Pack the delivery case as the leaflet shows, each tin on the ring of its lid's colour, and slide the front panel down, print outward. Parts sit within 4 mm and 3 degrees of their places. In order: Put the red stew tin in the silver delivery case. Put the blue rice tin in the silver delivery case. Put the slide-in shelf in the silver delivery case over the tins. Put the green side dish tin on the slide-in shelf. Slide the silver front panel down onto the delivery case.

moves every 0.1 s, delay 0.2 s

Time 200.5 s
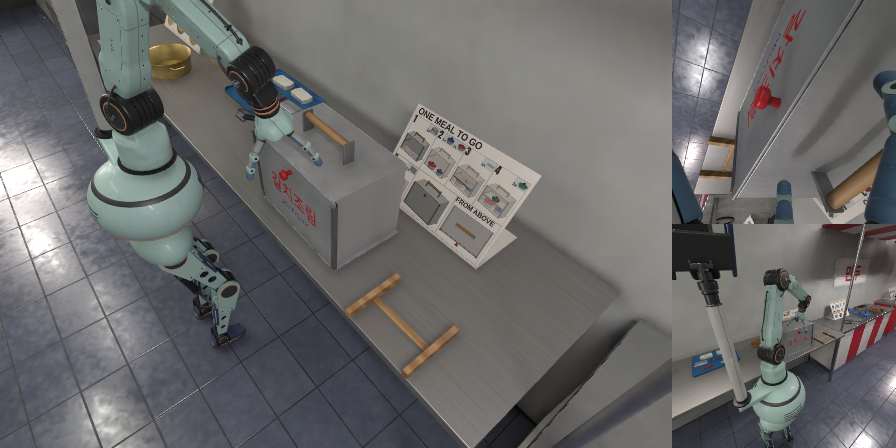C547 R470660460520597515580475555142t500401636i580546640m420546640e390566494

R490474492
R488475491
R487476491
R486478490
R485479489
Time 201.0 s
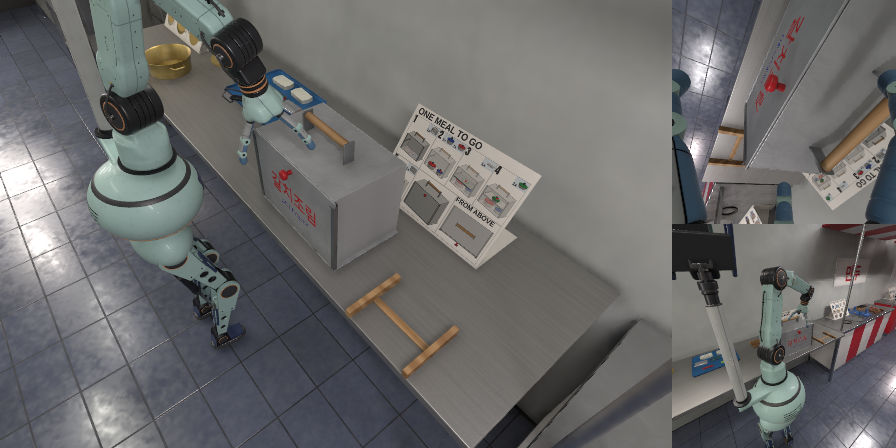C547 R464646456520597515580475555142t500407640i581547640m420546640e383564496

R484479488
R485481489
R487484491
R489487493
R492491494
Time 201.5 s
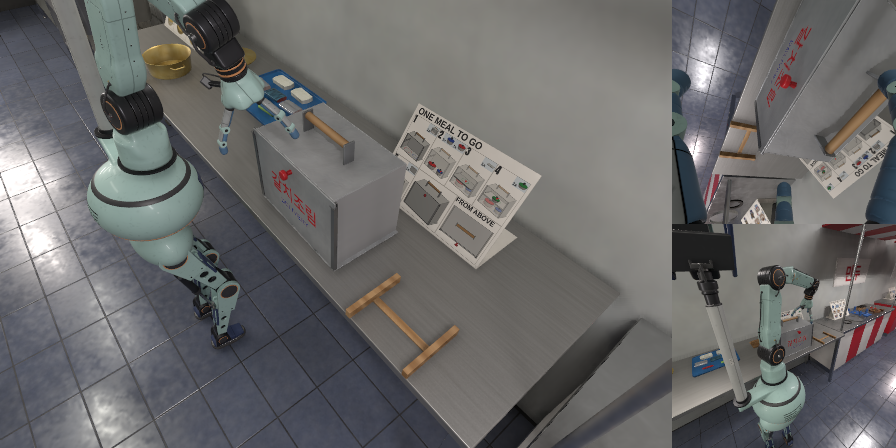C547 R456635450520597515580475555142t500407640i581547640m420546640e379563498

R495495497
R498498499
hold
hold
hold
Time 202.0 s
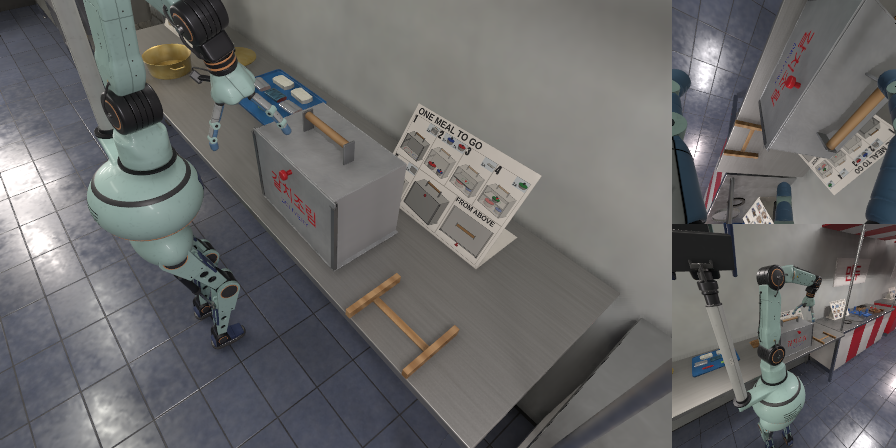C547 R453632449520597515580476555142t500407640i581547640m420546640e378563498

hold
hold
hold
hold
hold
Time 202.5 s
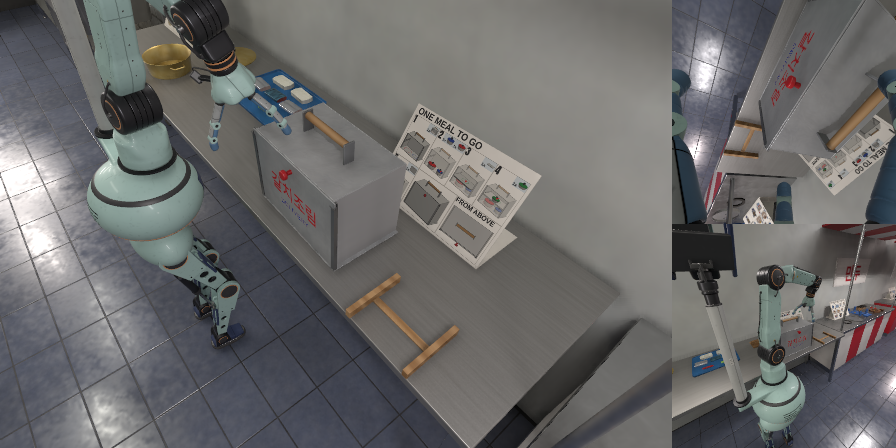C547 R453632449520597515580476555142t500407640i581547640m420546640e378563498

hold
hold
hold
hold
hold
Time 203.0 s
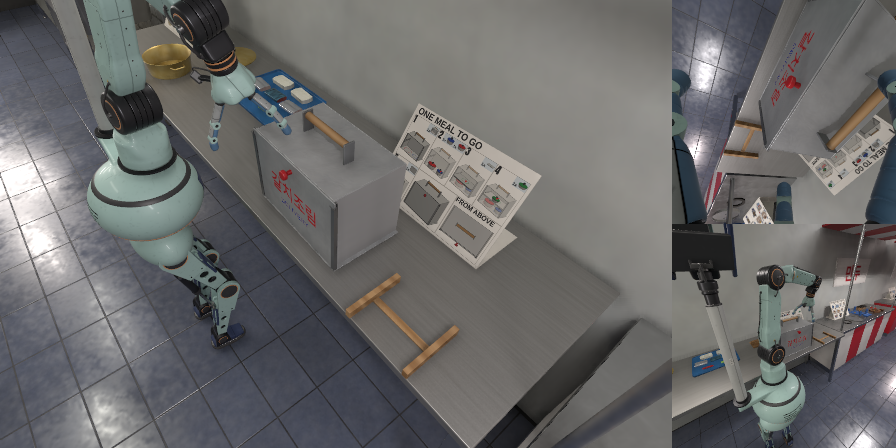C547 R453632449520597515580476555142t500407640i581547640m420546640e378563498

done
